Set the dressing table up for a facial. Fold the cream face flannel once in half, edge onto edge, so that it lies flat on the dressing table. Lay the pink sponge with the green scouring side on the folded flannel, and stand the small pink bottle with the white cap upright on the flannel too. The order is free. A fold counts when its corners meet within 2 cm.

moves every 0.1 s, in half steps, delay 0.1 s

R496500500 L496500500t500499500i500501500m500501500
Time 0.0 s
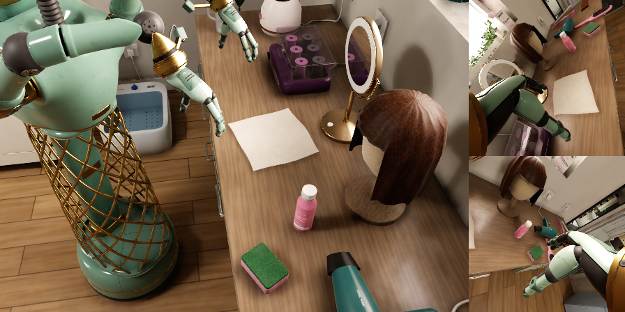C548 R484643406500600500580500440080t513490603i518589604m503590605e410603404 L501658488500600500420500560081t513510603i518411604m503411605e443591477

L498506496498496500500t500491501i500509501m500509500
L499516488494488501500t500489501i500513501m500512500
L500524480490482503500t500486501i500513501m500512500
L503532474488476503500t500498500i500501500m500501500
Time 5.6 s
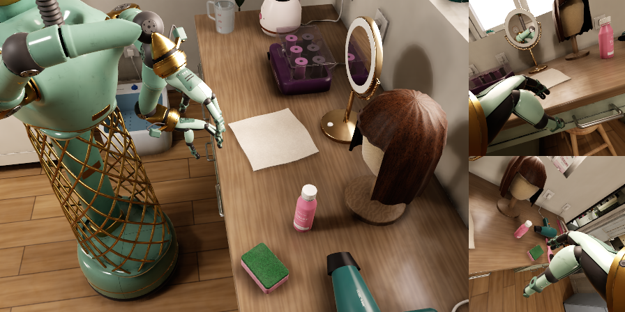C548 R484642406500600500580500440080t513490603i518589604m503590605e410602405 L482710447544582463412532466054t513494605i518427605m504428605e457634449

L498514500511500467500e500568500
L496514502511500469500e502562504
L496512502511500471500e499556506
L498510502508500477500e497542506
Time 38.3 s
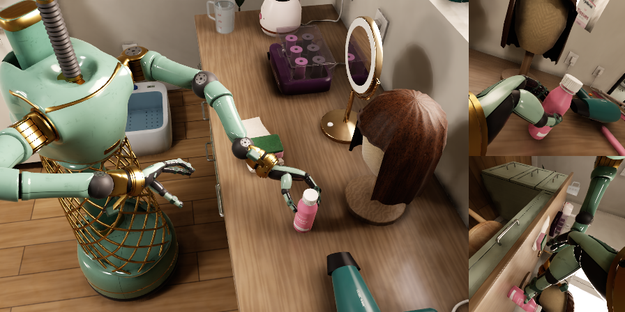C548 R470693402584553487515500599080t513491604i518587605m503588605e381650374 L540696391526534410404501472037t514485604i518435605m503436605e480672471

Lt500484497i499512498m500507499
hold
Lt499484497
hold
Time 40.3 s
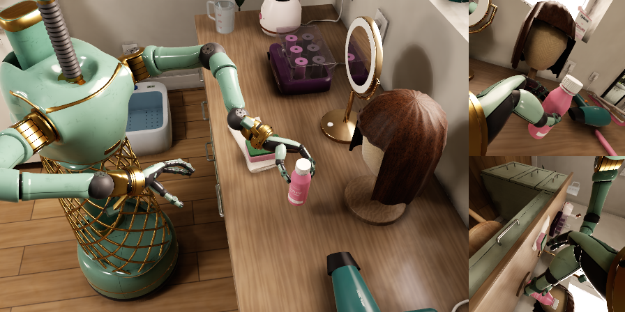C548 R470693401584553488515500599080t513491604i518587605m503588605e381650374 L536682404522533408403500476035t512484604i518436605m504437605e484661487

L471472587498514500500
L469480591498514502500e492506602
L469490591498512502500
L468496593498512500500
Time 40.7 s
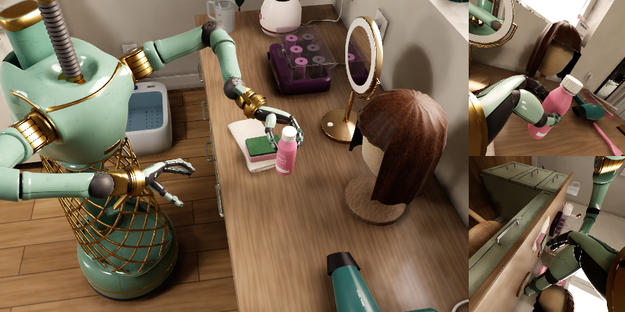C548 R471693402584553488515500599080t513491604i518587605m503588605e381650374 L530677423513531406401498486035t513484604i518436605m504437605e484659510

L466500593498514502500
L466502593498514502500
L469502591500512500500
L469500591498512500500
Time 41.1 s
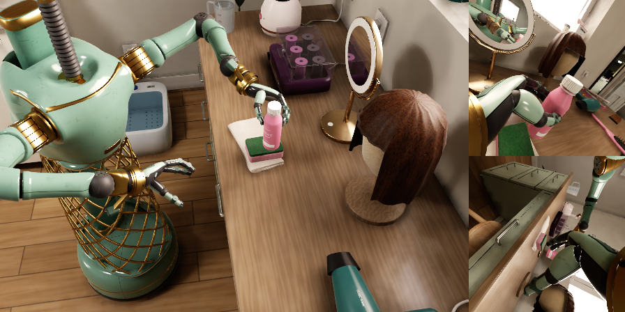C548 R471693402584553488515500599080t513491604i518587605m503588605e381650374 L523678444504530405400498495035t513484604i518436605m504437605e476665533

L467500591498514502500
L465504589498514502500
L465510585498514500500
L473532564498510500500
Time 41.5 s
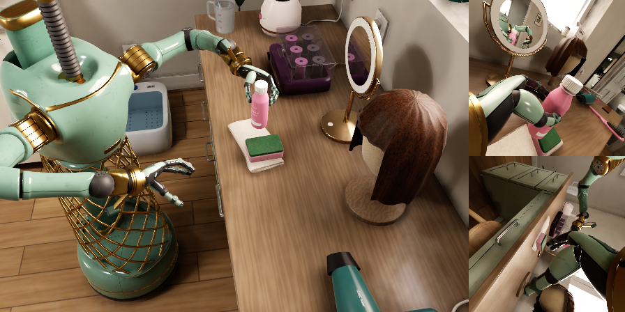C548 R471693402584553487515500599080t513491604i518587605m503588605e381650374 L516678465495528404400497504035t513484604i518436605m504437605e463685546

L482556540498508500500
L490562519
L497554506
L498540502
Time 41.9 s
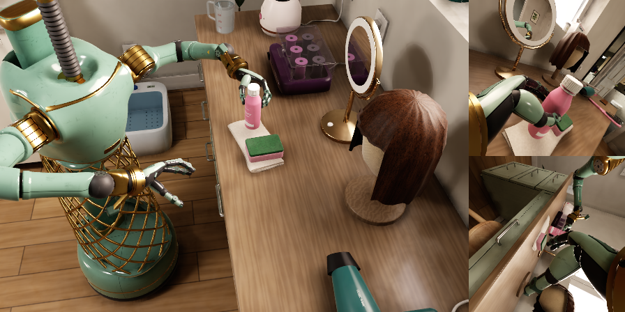C548 R471693402584553487515500599080t513491604i518587605m503588605e381650374 L513690472491527404400497509035t513484604i518436605m504437605e452698547

L498526502
hold
L496502500
hold
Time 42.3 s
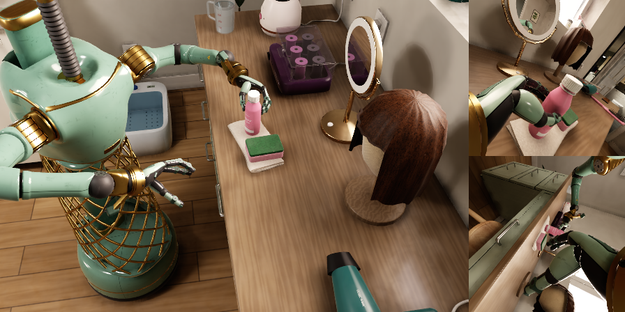C548 R471693402584553487515500599080t513491604i518587605m503588605e381650374 L513695473491527404400497509035t513484604i518436605m504437605e451700547

hold
Lt501488498i500508499m500505499
Lt500496500i500503500m500502500
Lt500501500i500499500m500499500
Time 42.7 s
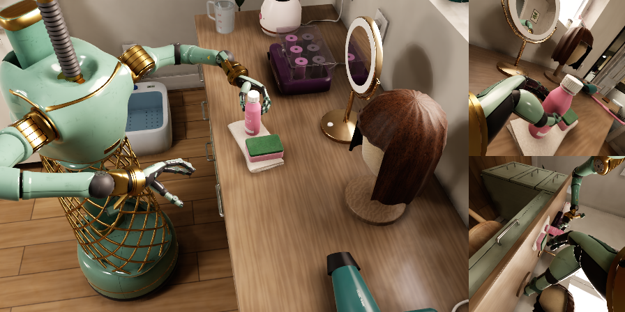C548 R471693402584553487515500599080t513491604i518587605m503588605e381650374 L513695472491527404400497509036t513485604i518436605m504437605e451700547

Lt500502500i500498500m500498500
Lt500503500i500496500m500496500
Lt500504500i500496500m500496500
Lt500511500i500489500m500489500
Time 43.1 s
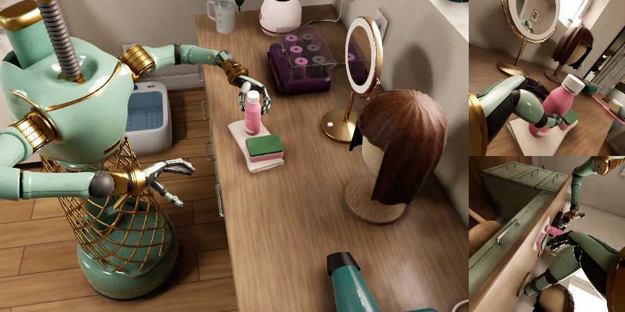C548 R471693402584553487515500599080t513491604i518587605m503588605e381650374 L513695472491527404400497509042t513488605i518433606m504433606e451700547

Lt500517500i500484500m500484500
hold
hold
hold
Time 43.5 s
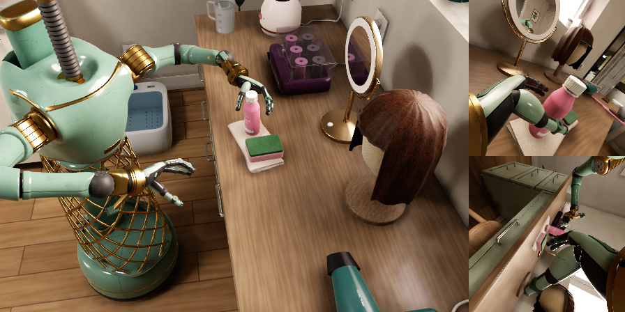C548 R471693402584553487515500599080t513491604i518587605m503588605e381650374 L513695472491527404400497509074t513504605i518417606m504418606e451700547

hold
hold
hold
hold
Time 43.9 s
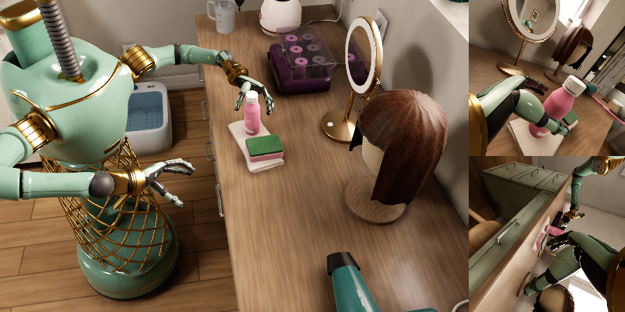C548 R471693402584553487515500599080t513491604i518587605m503588605e381650374 L513695472491527404400497509076t513505605i518416606m504417606e451700547

L498498504
L499496510
L500492522
L498484536
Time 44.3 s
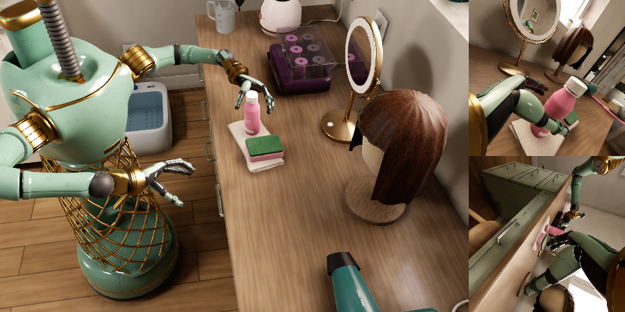C548 R471693402584553487515500599080t513491604i518587605m503588605e381650374 L513694474491527404400497509076t513505605i518416606m504417606e450700547

L497474552
L491466563
L483460565
L478458560
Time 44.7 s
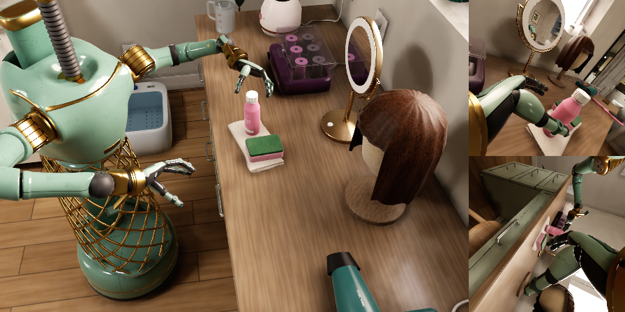C548 R471693402584553487515500599080t513491604i518587605m503588605e381650374 L512688486491527404400497509076t513505605i518416606m504417606e447702547

L477464548
L478472534
L486484519
L493494505
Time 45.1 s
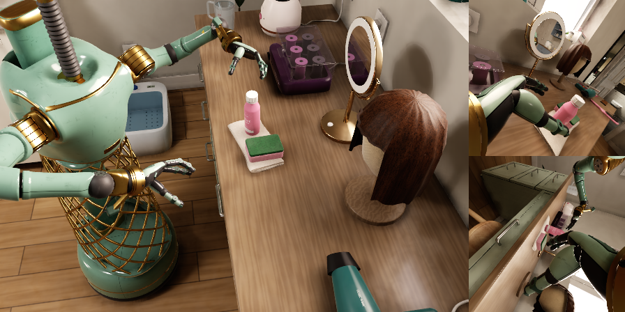C548 R471693402584553487515500599080t513491604i518587605m503588605e381650373 L508681496491527404400497509076t513505605i518416606m504417606e445702548

hold
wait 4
L496498498
hold
hold
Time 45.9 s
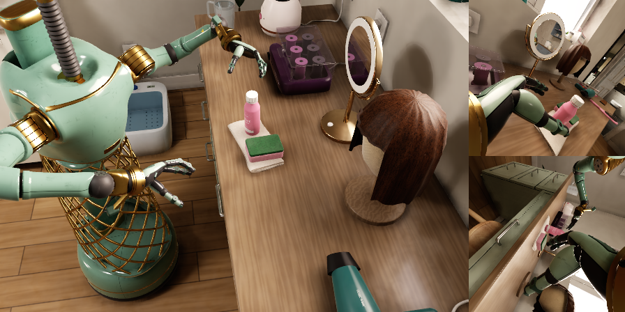C548 R471693402584553487515500599080t513491604i518587605m503588605e381650374 L508681496491527404400497509076t513505605i518416606m504417606e444702548

hold
hold
hold
hold
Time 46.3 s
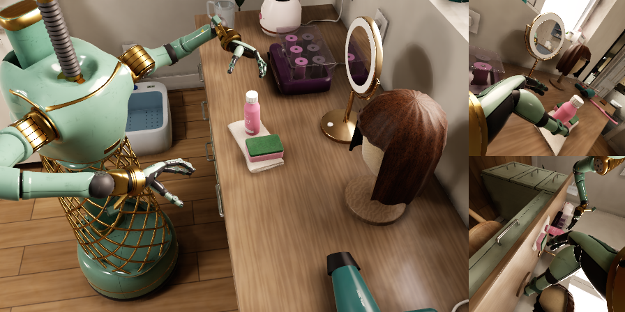C548 R471693402584553487515500599080t513491604i518587605m503588605e381650374 L508681496491527404400497509076t513505605i518416606m504417606e444702548

hold
hold
hold
